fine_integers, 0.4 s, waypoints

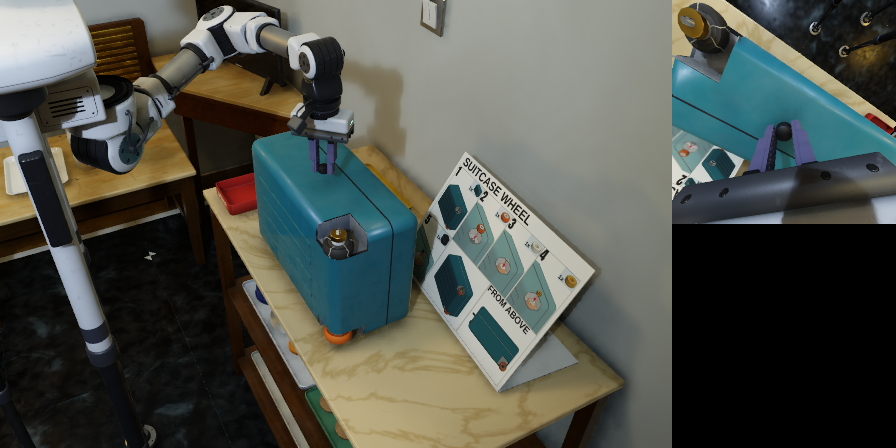R 606 -175 323, 0 -1 -100, -71 71 -1, 21. Base. Camera 153 -1120 1006, 36 70 -62, 89 -45 0
60618,-17526,32267,12042,-28997,151,2092,0,0,0

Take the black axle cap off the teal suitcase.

62129,-12750,31099,12045,-29004,95,0,0,1,0
